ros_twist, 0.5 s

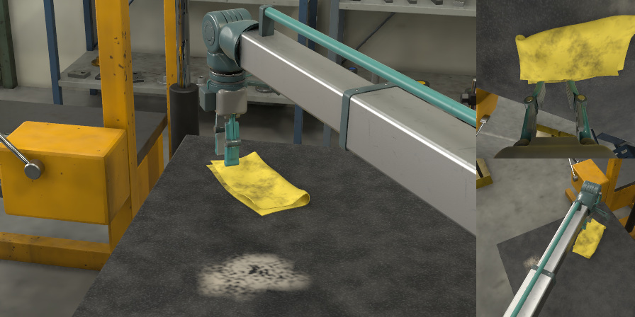R 836 623 936, 0 1 -100, -86 -51 0, 39. Base. Camera -442 364 1547, 89 17 -43, 19 -98 1

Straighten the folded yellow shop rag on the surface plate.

twist: {linear: {x: -0.045, y: -0.032, z: 0.001}, angular: {x: 0.01, y: 0.00, z: 0.71}}
gripper: {position: 0.039}
cmd_vel: {linear: {x: 0.000, y: 0.000}, angular: {z: 0.000}}
